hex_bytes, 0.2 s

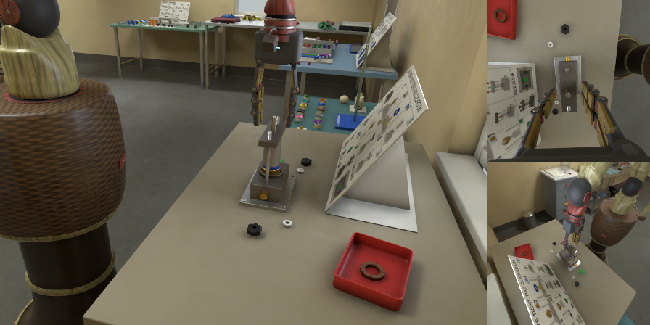R 75 268 776, 0 100 0, -97 0 26, 56. Base. Camera 1263, 1 44 90, 100 -3 0

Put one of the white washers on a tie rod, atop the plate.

7CC7EE72A800800800946800800800
